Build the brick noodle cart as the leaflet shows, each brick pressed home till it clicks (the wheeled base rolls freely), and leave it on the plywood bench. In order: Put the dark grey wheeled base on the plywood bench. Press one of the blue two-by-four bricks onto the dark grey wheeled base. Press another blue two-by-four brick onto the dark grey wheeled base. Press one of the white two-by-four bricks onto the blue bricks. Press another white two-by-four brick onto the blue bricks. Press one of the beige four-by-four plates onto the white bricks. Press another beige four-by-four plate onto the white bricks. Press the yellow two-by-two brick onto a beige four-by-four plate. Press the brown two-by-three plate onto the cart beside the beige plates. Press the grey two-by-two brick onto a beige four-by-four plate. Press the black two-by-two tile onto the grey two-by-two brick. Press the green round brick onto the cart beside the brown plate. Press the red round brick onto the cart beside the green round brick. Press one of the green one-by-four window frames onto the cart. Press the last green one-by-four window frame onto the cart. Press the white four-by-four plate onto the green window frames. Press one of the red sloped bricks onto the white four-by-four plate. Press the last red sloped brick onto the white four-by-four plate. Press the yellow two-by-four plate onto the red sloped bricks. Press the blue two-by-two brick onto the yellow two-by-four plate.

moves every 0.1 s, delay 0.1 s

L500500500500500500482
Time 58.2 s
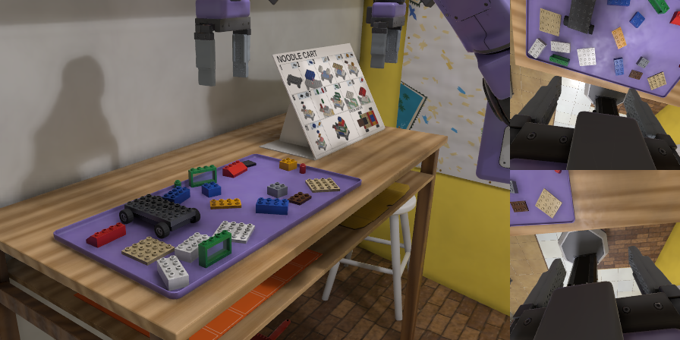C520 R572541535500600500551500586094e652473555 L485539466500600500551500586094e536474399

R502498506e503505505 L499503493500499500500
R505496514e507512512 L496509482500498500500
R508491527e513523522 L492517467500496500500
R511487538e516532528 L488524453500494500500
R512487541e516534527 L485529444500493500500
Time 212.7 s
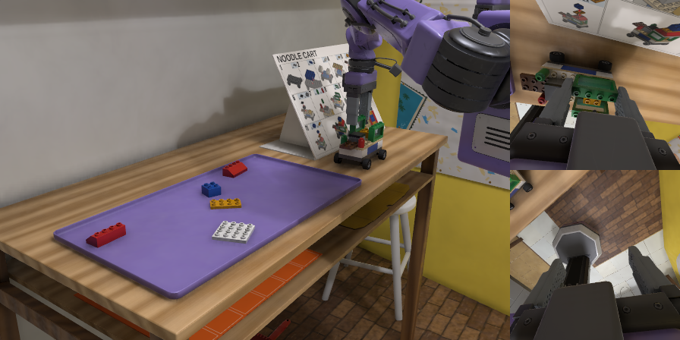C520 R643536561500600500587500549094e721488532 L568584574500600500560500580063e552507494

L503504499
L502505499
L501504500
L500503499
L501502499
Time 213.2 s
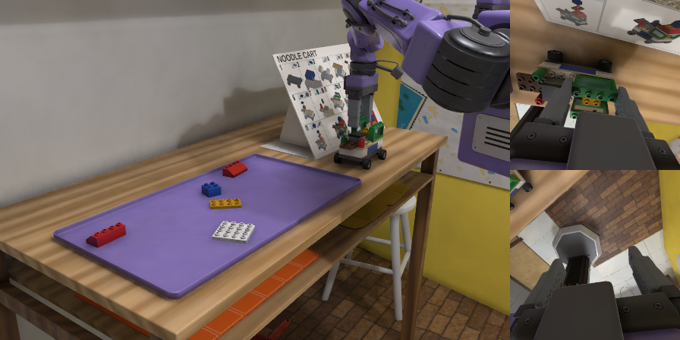C520 R643536561500600500587500549094e721488532 L569586574500600500560500580063e553508494

L502501498
L502502499500501500500
L501501500
L500501500
L499501501
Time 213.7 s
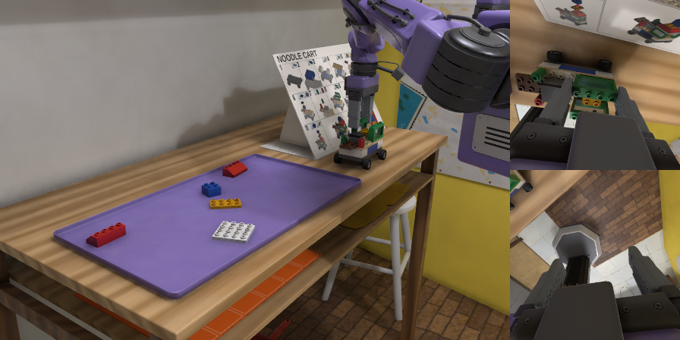C520 R643536561500600500587500549094e721488532 L569587574500600500560500580063e553507494

hold
hold
hold
L499503500
L499504500
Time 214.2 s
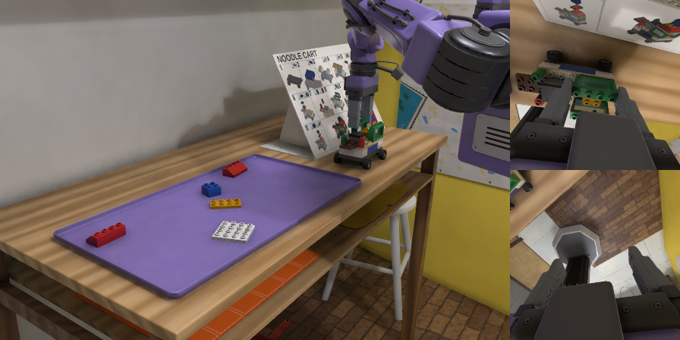C520 R643536561500600500587500549094e721488532 L569587574501600500561500580063e553508494

L499507500499500500500
L499510500
L499511500
hold
hold
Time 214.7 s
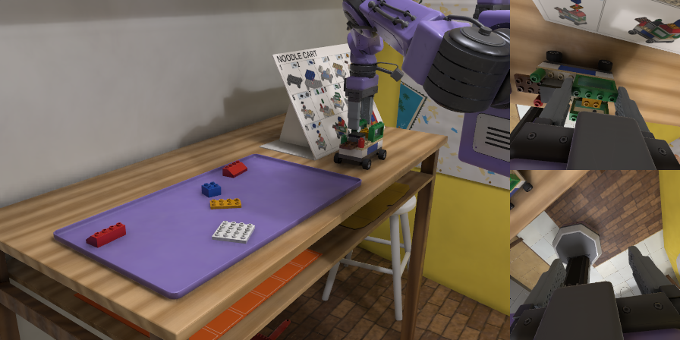C520 R643535561500600500587500549094e721488532 L569587574501600499560500580063e553509495

hold
hold
L500504500
L500500500500500501500
L500499500
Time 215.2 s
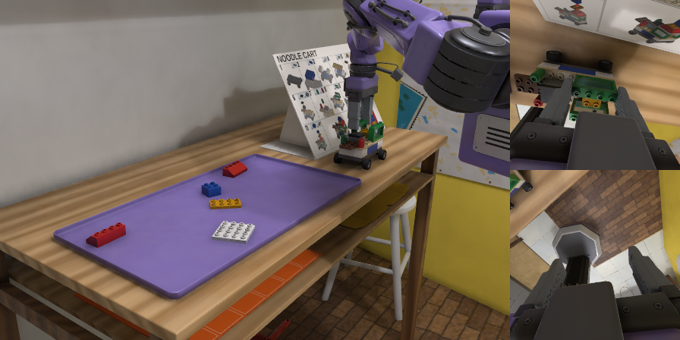C520 R643536561500600500587500549094e721488532 L569587574501600499560500580063e553509495

L500499500500500500514
L500499500500500500511
hold
hold
L500498500
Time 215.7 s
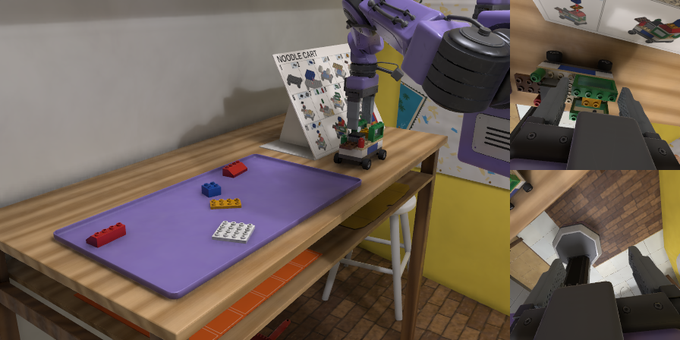C520 R643536561500600500587500549094e721488532 L569587574500600499560500580074e553508494

L499487499
L496476494
L484474477500498500500
L472481458500496500500e463460467
L461492444500494500500e455461457
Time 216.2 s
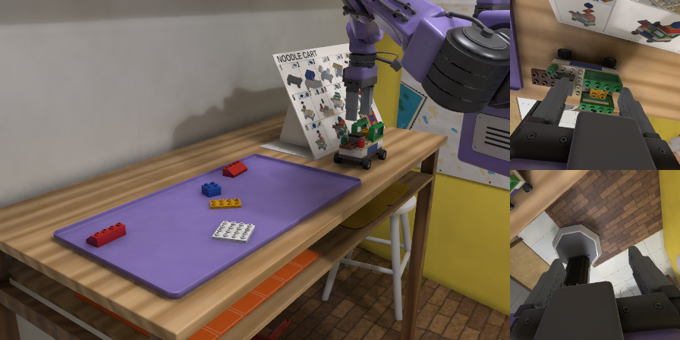C520 R643536562500600500587500549094e721488532 L566580569500600500559500580074e551502492

L457502438500494500500e455468453
L458509436499494500500e460475452
L460511436499494499505
L460512436499494500500
L458512436499494500497e470489449
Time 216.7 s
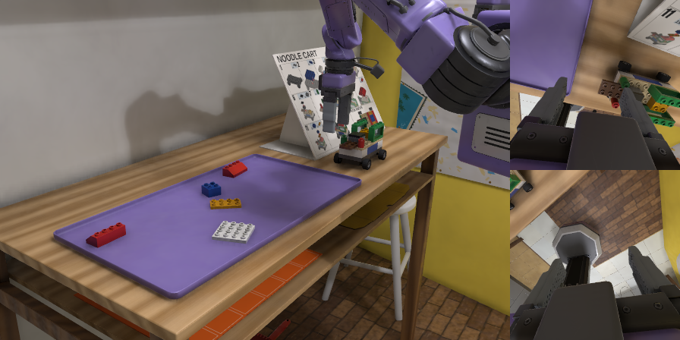C520 R643536561500600500587500549094e721488532 L546581541500600501551499586079e531487470

L457511436499494500500e471494447
L457510437499494500500e473498444
L458510437499494500500e477501443
L459511437498494500500e480505441
L460511436498494500500
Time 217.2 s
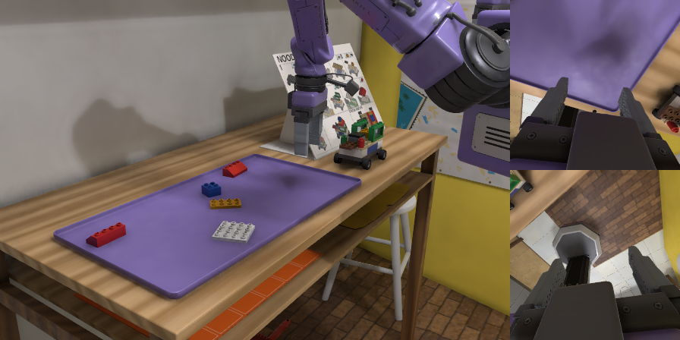C520 R643536561500600500587500549094e721488532 L526586513500600501543499590076e518484445

L459511436499494500500
L459511437499494500500e494513436
L460511438499495500500e502508445
L462512439498495500500e522475479
L462510440498495500500e537452510
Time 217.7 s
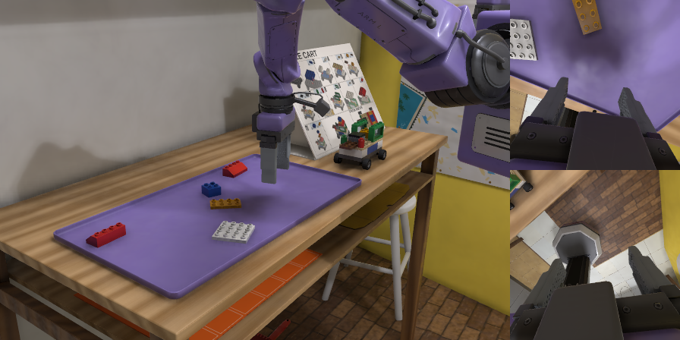C520 R643535561500600500587500549094e721488532 L507591484501600501535499594076e513489416

L459508439498494502500e538452524
L460507440499494502500e526471518
L467511450500495501500e511488512
L477516465500496501500e500499510
L489513482e496502509
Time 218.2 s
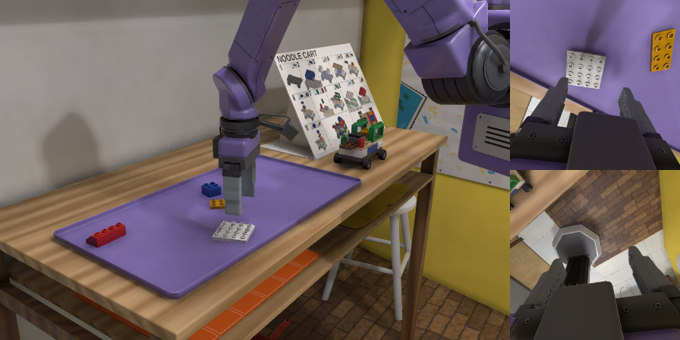C520 R643536561500600500587500549094e721488532 L491596459501600501527499596076e525474420

hold
L500500499
hold
hold
L499508500e496503509
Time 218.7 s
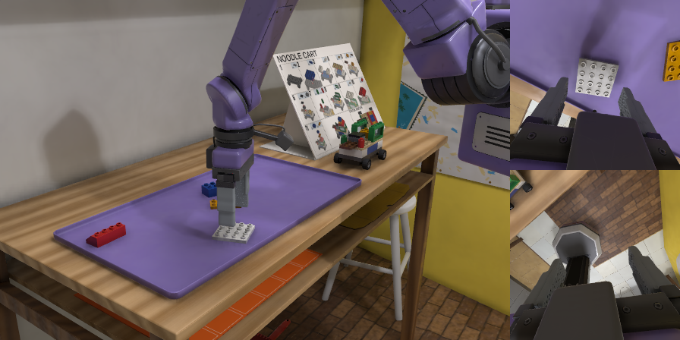C520 R643536561500600500587500549094e721488533 L489598456500600500526500597076e524474422

L499516501e493506516
L500521502e490510518
L501520502
L501515501
L500509499
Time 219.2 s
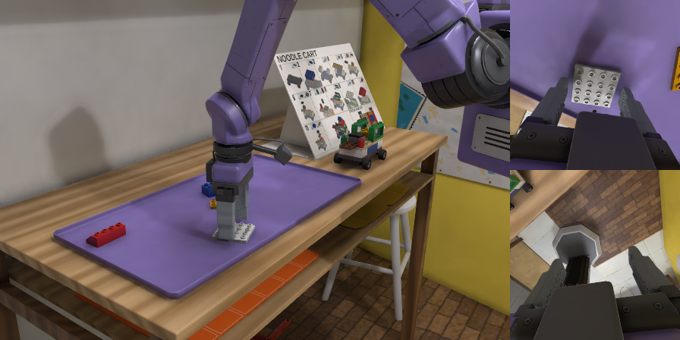C520 R643536561500600500587500549094e721488532 L489606456500600500526500597076e521477427

L499504500
L500502500500500500460
L500500501500500500460
L500500500500500500460
L500500500500500500490
